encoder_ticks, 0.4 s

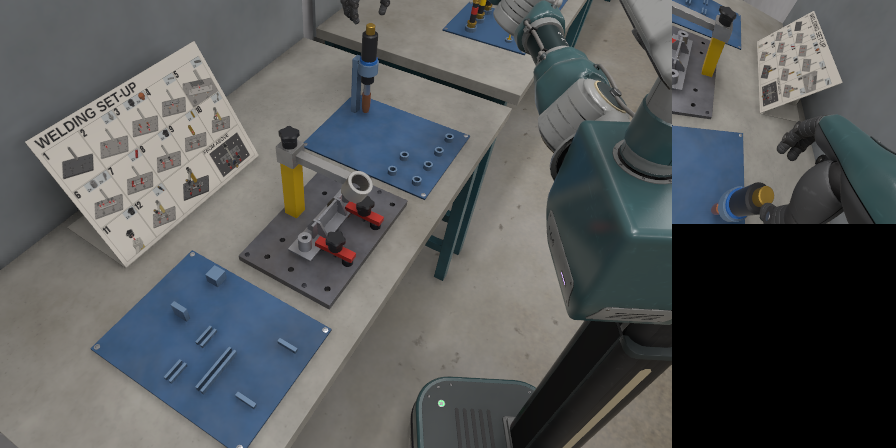R joints 118 89 -94 51 109 -94 -63, 385 -657 291, 0 1 -100, 86 50 0, 56, tips 15 11 124, 24 82 125, 6 83 125, -10 40 66, -21 40 59. Torso joints 685. Base. Camera 399 471 860, 3 -65 -76, -100 -6 1
3396,3064,978,2634,3291,977,1326,56,15,11,124,24,82,125,6,83,125,-10,40,66,-21,40,59,685,0,0,2048

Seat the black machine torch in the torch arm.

3379,3060,971,2593,3298,983,1282,57,15,11,124,24,82,125,6,83,125,-10,40,65,-21,39,59,685,0,0,2048
